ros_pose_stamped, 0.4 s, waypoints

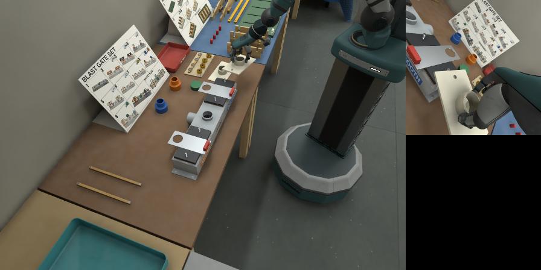R 394 -396 962, -3 -2 -100, 66 -75 0, 28, tips 15 17 124, 16 75 126, 7 45 63. Base. Camera 1263 335 1801, -41 -48 -78, -73 68 -4
pose: {position: {x: 0.3937, y: -0.3956, z: 0.9623}, orientation: {x: 0.935, y: 0.355, z: -0.017, w: 0.007}}
gripper: {position: 0.0276}
thumb: {thumb_x: 0.0154, thumb_y: 0.0174, thumb_z: 0.1245}
index: {index_x: 0.0158, index_y: 0.0753, index_z: 0.1257}
middle: {middle_x: 0.0066, middle_y: 0.0447, middle_z: 0.0628}
base: {forward: 0.0000, left: 0.0000, turn_left: 0.000}

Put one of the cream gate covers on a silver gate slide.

pose: {position: {x: 0.5113, y: -0.3692, z: 0.9684}, orientation: {x: 0.899, y: 0.438, z: -0.016, w: 0.008}}
gripper: {position: 0.0130}
thumb: {thumb_x: 0.0164, thumb_y: 0.0311, thumb_z: 0.1225}
index: {index_x: 0.0169, index_y: 0.0624, index_z: 0.1236}
middle: {middle_x: 0.0066, middle_y: 0.0448, middle_z: 0.0636}
